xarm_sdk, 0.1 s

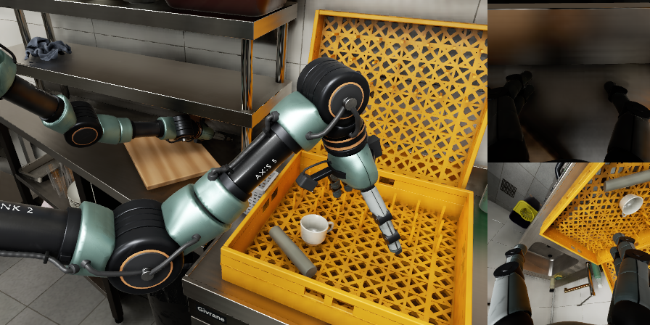R 704 -236 1189, 38 0 -93, 0 100 0, 126, tips 0 -75 146, 12 74 147, -12 74 147. L 666 621 909, 62 60 -51, 67 -74 -5, 110, tips 0 64 146, 12 -62 147, -12 -63 146. Camera 371 -637 1584, 26 81 -53, 95 -31 0
right.set_servo_cartesian([704.2, -235.8, 1189.1, -179.7, 22.3, -179.9])
right.set_gripper_position(850)
right.move_thumb(0.0, -74.9, 145.6)
right.move_index(11.5, 73.6, 146.7)
right.move_middle(-11.5, 73.6, 146.7)
left.set_servo_cartesian([665.8, 621.2, 908.8, -174.8, -59.5, 38.0])
left.set_gripper_position(739)
left.move_thumb(0.0, 64.2, 145.7)
left.move_index(11.5, -62.5, 146.8)
left.move_middle(-11.5, -62.6, 146.3)

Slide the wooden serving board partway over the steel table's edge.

right.set_servo_cartesian([703.9, -235.7, 1189.1, -179.7, 22.3, -179.9])
left.set_servo_cartesian([658.1, 619.7, 907.7, -175.1, -59.0, 38.1])
left.set_gripper_position(740)
left.move_thumb(0.0, 63.6, 145.8)
left.move_index(11.5, -62.7, 146.8)
left.move_middle(-11.5, -62.9, 146.3)
